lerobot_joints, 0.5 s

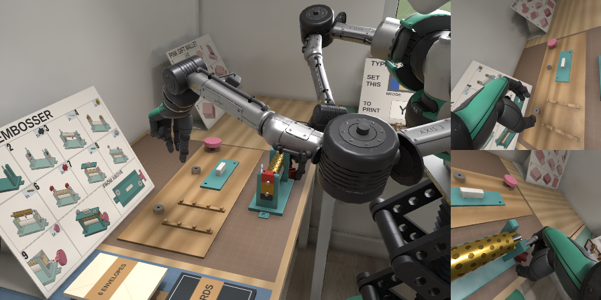R joints 112 34 -126 133 64 -97 169, 368 -165 766, 4 2 -100, 40 -92 0, 22, tips 15 20 125, 15 72 126, 6 44 74, -10 41 66, -22 39 59. L joints 91 30 -70 73 89 -66 -22, 639 59 915, 0 0 -100, -50 87 0, 40, tips 15 -19 124, 23 -74 125, 6 -74 125, -10 -40 66, -21 -39 60. Torso joints 181. Base. Camera 459 859 1295, 9 -90 -42, -99 -10 1
{"right_j1.pos": 112.5, "right_j2.pos": 34.4, "right_j3.pos": -126.4, "right_j4.pos": 132.7, "right_j5.pos": 64.5, "right_j6.pos": -97.4, "right_j7.pos": 168.7, "right_grip.pos": 23, "right_thumb_x.pos": 14.9, "right_thumb_y.pos": 20.2, "right_thumb_z.pos": 124.6, "right_index_x.pos": 15.1, "right_index_y.pos": 71.6, "right_index_z.pos": 125.6, "right_middle_x.pos": 6.1, "right_middle_y.pos": 43.5, "right_middle_z.pos": 74.3, "right_ring_x.pos": -9.8, "right_ring_y.pos": 40.5, "right_ring_z.pos": 65.9, "right_little_x.pos": -21.5, "right_little_y.pos": 39.1, "right_little_z.pos": 59.0, "left_j1.pos": 91.0, "left_j2.pos": 29.9, "left_j3.pos": -69.6, "left_j4.pos": 72.9, "left_j5.pos": 89.2, "left_j6.pos": -66.4, "left_j7.pos": -21.5, "left_grip.pos": 42, "left_thumb_x.pos": 14.8, "left_thumb_y.pos": -18.9, "left_thumb_z.pos": 124.1, "left_index_x.pos": 23.5, "left_index_y.pos": -73.9, "left_index_z.pos": 125.4, "left_middle_x.pos": 5.9, "left_middle_y.pos": -74.3, "left_middle_z.pos": 125.2, "left_ring_x.pos": -9.5, "left_ring_y.pos": -40.0, "left_ring_z.pos": 65.6, "left_little_x.pos": -21.0, "left_little_y.pos": -39.1, "left_little_z.pos": 59.8, "t1.pos": 180.6, "forward.pos": 0.0, "left.pos": 0.0, "turn_left.pos": 0.0}

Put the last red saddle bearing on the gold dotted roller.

{"right_j1.pos": 112.6, "right_j2.pos": 34.4, "right_j3.pos": -126.3, "right_j4.pos": 132.5, "right_j5.pos": 64.6, "right_j6.pos": -97.4, "right_j7.pos": 168.4, "right_grip.pos": 13, "right_thumb_x.pos": 15.4, "right_thumb_y.pos": 26.9, "right_thumb_z.pos": 124.3, "right_index_x.pos": 15.4, "right_index_y.pos": 62.0, "right_index_z.pos": 125.5, "right_middle_x.pos": 6.6, "right_middle_y.pos": 43.5, "right_middle_z.pos": 74.6, "right_ring_x.pos": -9.8, "right_ring_y.pos": 39.5, "right_ring_z.pos": 65.9, "right_little_x.pos": -21.5, "right_little_y.pos": 39.1, "right_little_z.pos": 60.0, "left_j1.pos": 91.0, "left_j2.pos": 29.9, "left_j3.pos": -69.6, "left_j4.pos": 72.9, "left_j5.pos": 89.2, "left_j6.pos": -66.4, "left_j7.pos": -21.5, "left_grip.pos": 41, "left_thumb_x.pos": 14.8, "left_thumb_y.pos": -19.5, "left_thumb_z.pos": 124.3, "left_index_x.pos": 23.2, "left_index_y.pos": -73.5, "left_index_z.pos": 125.3, "left_middle_x.pos": 5.8, "left_middle_y.pos": -73.7, "left_middle_z.pos": 125.2, "left_ring_x.pos": -9.6, "left_ring_y.pos": -40.1, "left_ring_z.pos": 65.1, "left_little_x.pos": -20.9, "left_little_y.pos": -39.1, "left_little_z.pos": 59.8, "t1.pos": 180.5, "forward.pos": 0.0, "left.pos": 0.0, "turn_left.pos": 0.0}
